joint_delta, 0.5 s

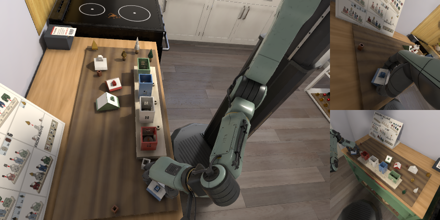R joints -34 24 73 -37 -102 94, 600 195 41, 0 0 -100, 39 -92 0, 54, tips 20 19 149, 30 92 150, 8 92 150, -13 49 72. Torso joints 755. Base. Camera 765 324 695, -41 -47 -78, -86 49 15

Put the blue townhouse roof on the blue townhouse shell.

R500501535495471477485t501509499i499495499m500495499r500502496
